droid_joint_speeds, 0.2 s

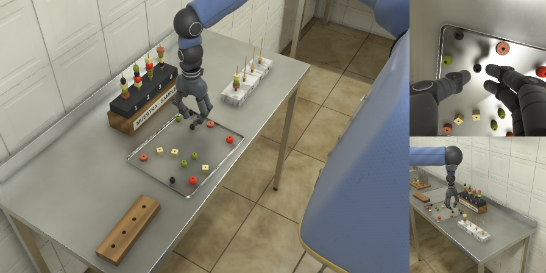R joints 93 38 -116 105 -66 -5 -33, 714 -212 69, 0 0 -100, -99 -15 0, 23, tips 0 -23 176, 15 22 178, -15 22 178. Torso joints 856. Base. Camera 46 667 1070, 41 -58 -71, -82 -58 0

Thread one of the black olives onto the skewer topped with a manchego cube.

[-0.10, -0.04, -0.02, -0.12, 0.07, -0.05, -0.07, 0.85, 0.000, 0.000, 0.000, 0.000, 0.000, 0.000, 0.000, 0.000, 0.000, 0.000, 0.000, 0.000, 0.00]
